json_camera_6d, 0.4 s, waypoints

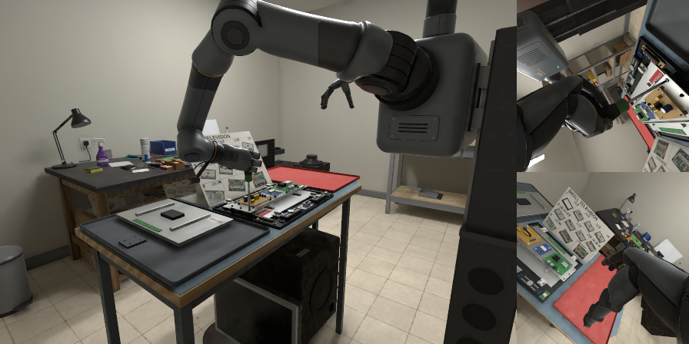R 337 -283 1190, 2 98 22, -89 -9 45, 96, tips 17 -13 122, 29 106 123, 6 107 125, -18 107 121. L -37 -19 913, 24 10 97, -96 -13 25, 23, tips 17 -27 123, 25 -66 124, 6 -67 124, -14 -62 121. Base. Camera 370, -1 -98 -22
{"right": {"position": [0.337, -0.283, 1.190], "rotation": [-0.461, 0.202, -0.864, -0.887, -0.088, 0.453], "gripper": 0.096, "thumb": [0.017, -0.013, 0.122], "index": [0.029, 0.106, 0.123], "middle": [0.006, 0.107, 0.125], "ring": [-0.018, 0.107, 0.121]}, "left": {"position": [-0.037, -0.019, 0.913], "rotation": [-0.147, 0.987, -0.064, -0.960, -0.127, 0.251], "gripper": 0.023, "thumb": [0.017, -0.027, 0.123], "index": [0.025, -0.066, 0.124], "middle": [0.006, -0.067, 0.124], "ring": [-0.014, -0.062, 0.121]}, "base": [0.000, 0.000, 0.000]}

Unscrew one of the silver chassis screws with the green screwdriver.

{"right": {"position": [0.336, -0.283, 1.190], "rotation": [-0.461, 0.202, -0.864, -0.887, -0.087, 0.453], "gripper": 0.096, "thumb": [0.017, -0.013, 0.122], "index": [0.029, 0.106, 0.124], "middle": [0.006, 0.107, 0.125], "ring": [-0.018, 0.107, 0.121]}, "left": {"position": [-0.034, -0.017, 0.913], "rotation": [-0.090, 0.992, -0.092, -0.994, -0.084, 0.068], "gripper": 0.009, "thumb": [0.021, -0.061, 0.108], "index": [0.023, -0.045, 0.117], "middle": [0.006, -0.052, 0.118], "ring": [-0.014, -0.058, 0.119]}, "base": [0.000, 0.000, 0.000]}
